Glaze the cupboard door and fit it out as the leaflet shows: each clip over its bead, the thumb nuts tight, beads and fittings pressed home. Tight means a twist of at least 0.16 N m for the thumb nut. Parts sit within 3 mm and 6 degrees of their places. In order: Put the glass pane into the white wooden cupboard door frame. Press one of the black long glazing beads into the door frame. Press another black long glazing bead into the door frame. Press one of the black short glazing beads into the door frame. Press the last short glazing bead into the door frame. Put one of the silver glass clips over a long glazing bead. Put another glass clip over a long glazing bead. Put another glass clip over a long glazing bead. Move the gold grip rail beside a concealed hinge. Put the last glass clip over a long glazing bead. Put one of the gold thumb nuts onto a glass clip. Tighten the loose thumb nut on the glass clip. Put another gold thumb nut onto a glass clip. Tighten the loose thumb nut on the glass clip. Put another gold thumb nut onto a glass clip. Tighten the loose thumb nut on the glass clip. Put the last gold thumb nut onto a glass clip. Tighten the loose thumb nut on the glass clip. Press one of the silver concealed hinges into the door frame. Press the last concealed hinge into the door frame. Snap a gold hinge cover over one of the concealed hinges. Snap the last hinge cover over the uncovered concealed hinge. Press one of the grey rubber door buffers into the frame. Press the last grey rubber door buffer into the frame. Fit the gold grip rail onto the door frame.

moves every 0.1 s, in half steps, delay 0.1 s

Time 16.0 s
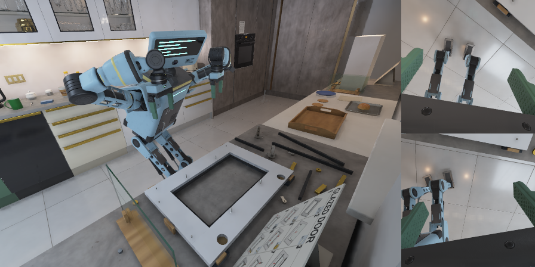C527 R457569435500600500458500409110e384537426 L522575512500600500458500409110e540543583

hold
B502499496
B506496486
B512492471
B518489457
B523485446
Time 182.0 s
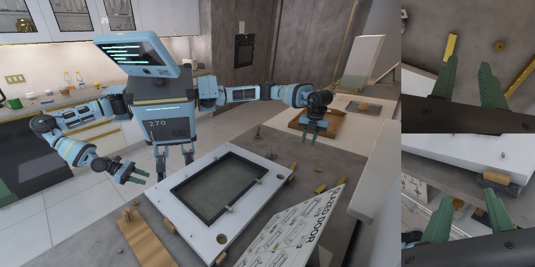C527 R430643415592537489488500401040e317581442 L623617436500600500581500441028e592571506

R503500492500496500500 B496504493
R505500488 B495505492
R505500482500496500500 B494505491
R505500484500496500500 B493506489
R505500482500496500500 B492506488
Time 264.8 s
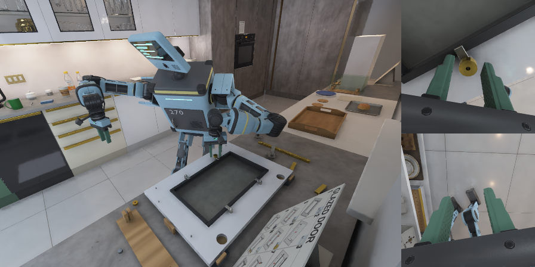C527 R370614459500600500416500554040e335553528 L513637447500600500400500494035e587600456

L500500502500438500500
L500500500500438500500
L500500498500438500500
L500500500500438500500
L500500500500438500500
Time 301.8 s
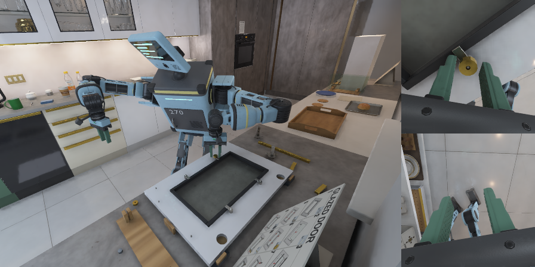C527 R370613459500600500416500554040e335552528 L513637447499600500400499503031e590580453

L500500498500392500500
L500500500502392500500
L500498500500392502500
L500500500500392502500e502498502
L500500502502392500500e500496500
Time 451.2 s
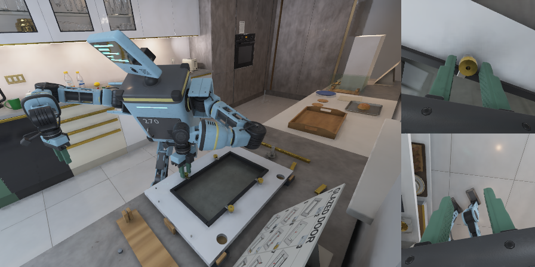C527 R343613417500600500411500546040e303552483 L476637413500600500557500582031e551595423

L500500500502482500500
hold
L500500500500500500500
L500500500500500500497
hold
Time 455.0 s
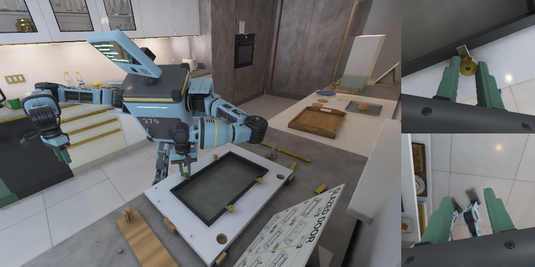C527 R343613417500600500411500546040e303551483 L476637413500600500400500500021e552587422

L502500502500606500500
L502500502500596500500
L502500500500582500500e500492498
L500500500500560500500e500490498
L500500500500540498500
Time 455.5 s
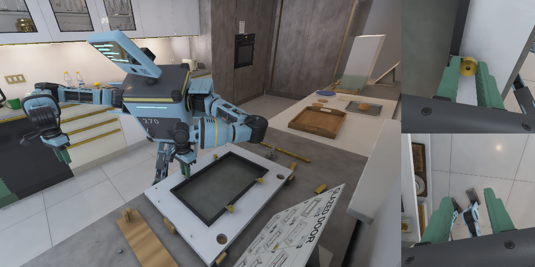C527 R343613417500600500411500546040e303552483 L476637413499600500438500579021e553587422

L500500500500520498500
L500500500500506500510
hold
L500500500500500500500
hold
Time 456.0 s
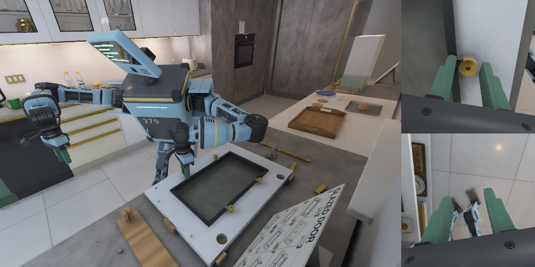C527 R343613417500600500411500546040e303551483 L476637413500600500454500589031e552586422

L500500500
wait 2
L500500500500478500500
L500500500500452500500
L500500500500426500500
L500500502500406500500
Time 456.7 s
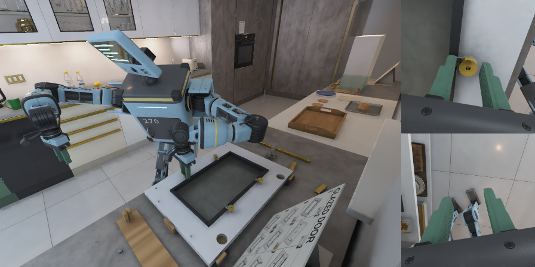C527 R343613417500600500411500546040e303551483 L476637413500600500434500575031e552586422

L500500502500396500500
L500500500500394500500e500502500
L500500500500392500500
L500500500500392500500
L500502500500394500500
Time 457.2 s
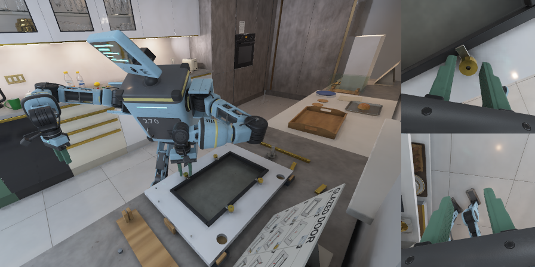C527 R343613417500600500411500546040e303551483 L476637413500600500401500488031e552588422

L500500498500394500500
L500500500500394500500e500500500
L500500500500394500500
L500500500500392500500
L500500500500392500500
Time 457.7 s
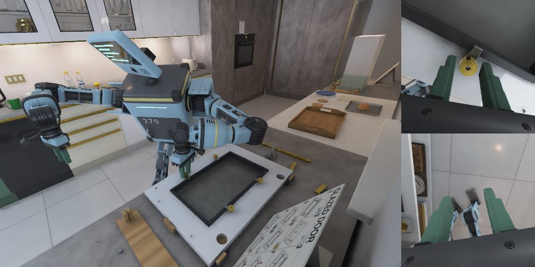C527 R343613417500600500411500546040e303551483 L476637413500600500455500411031e552589422

L500498500500392500500
L500500500500394500500e500502500
L500500500500394500500
L500500498500394500500
L500500500500392500500
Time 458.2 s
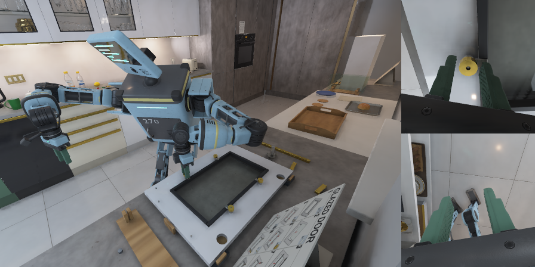C527 R343613417500600500411500546040e303552483 L476637413500600500551500414031e552591423

L500500500500394500500
L500500500500394500500e498504500
L500500500500394498500e498502500
L500500500500392498500e498504500
L500500500500392500500
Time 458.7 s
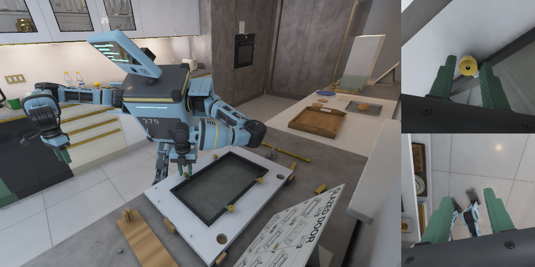C527 R343613417500600500411500546040e303551483 L476637413500600500600500496031e552593423

L500502500500394500500
L500500500500398500500
L500500500500404500500
L500500500500418500500
L500500500500438500500e500500500
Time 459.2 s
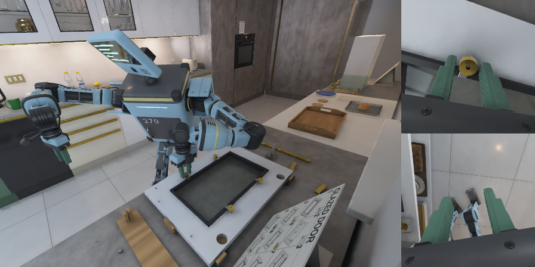C527 R343613417500600500411500546040e303551483 L476637413500600500562500578031e551596424

L500500500500460500500e500496498
L500500500500480500500
hold
hold
L500500500500500500497
hold
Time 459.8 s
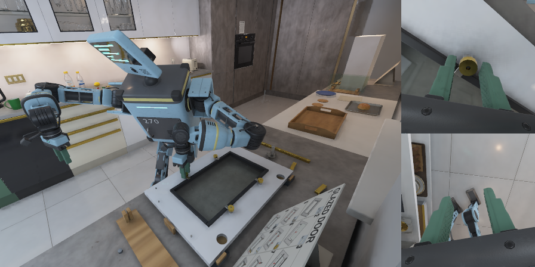C527 R343613417500600500411500546040e303551483 L476637413500600500541500591031e551596424

hold
L500500500500500500497
hold
L500500500500500500497
hold
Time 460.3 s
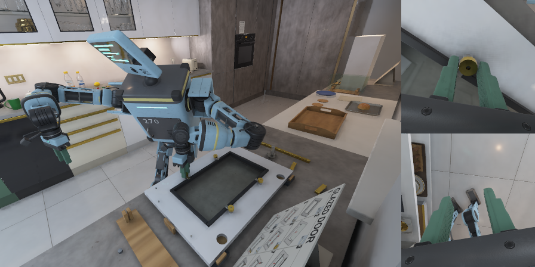C527 R343613417500600500411500546040e303552483 L476637413500600500540500592025e551596424

L500500500500500500497
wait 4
L500500500500522500500
L500500500500548500500
L500500500500576500500
L500500500500596500500
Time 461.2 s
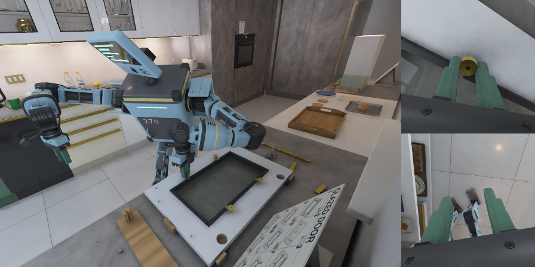C527 R343613417500600500411500546040e303552483 L476637413500600500555500583022e551595424

L500500500500604500500
L500500500500606500500e502488498
L500500500500606500500e502486498
L500500500500608500500e502490498
L500500500500606500500e502492498
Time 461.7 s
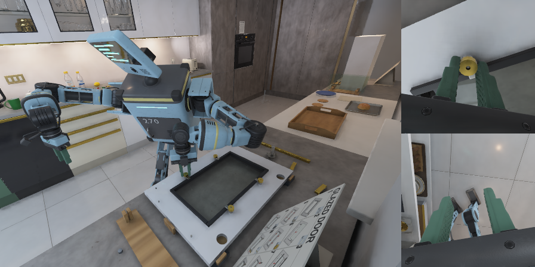C527 R343613417500600500411500546040e303551483 L476637413500600500600500504022e552593423

L500500500500606500500
L500500500500606500500
L500500500500608500500
L500500500500608500500
L500500500500608500500
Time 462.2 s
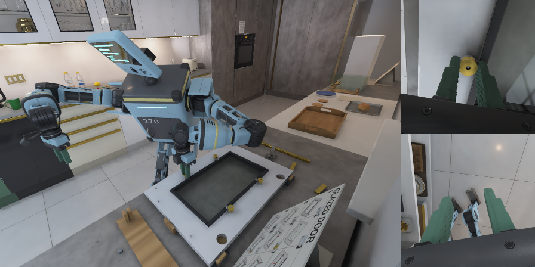C527 R343613417500600500411500546040e303552483 L476637413500600500558500418022e552592423

L500500500500606500500e504488500
L500500500500606500500e504486500
L500500500500606500500e502490500
L500500500500608500500e502494500
L500500500500606500500e502494498
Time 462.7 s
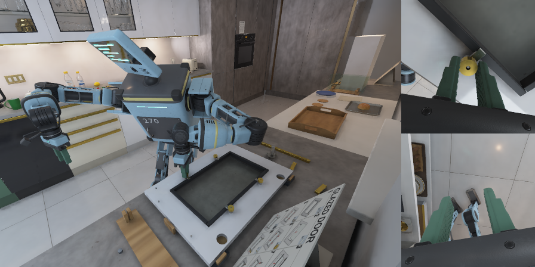C527 R343613417500600500411500546040e303551483 L476637413500600500463500407021e552589422

L500500500500606500500e502494498
L500500500500608500500e500494498
L500500500500606500500e500494500
L500500500500608500500e500494500
L500500500500608500500e500494498
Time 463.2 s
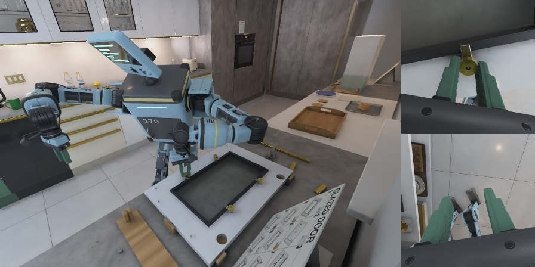C527 R343613417500600500411500546040e303551483 L476637413500600500402500480021e552588422

L500500500500606500500e500494498
L500500500500604500500e500494498
L500500500500596500500e500494500
L500500500500584500500
L500500500500562500500
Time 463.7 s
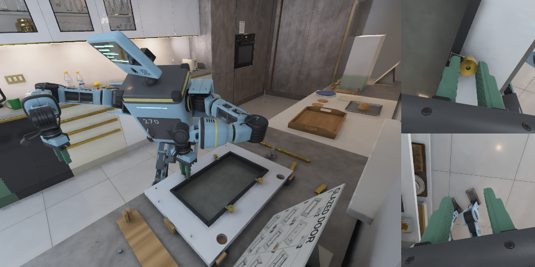C527 R343613417500600500411500546040e303552483 L476637413500600500428500569021e553586422

L500500500500540500500
L500500500500520500500
L500500500500506500510
hold
hold
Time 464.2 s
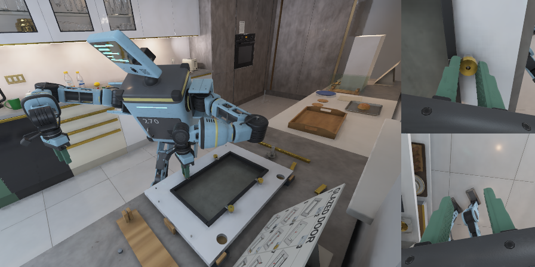C527 R343613417500600500411500546040e303551483 L476637413500600500455500589022e553586422

hold
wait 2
L500500500500478500500
L500500500500452500500
L500500500500424500500
L500500500500406500500
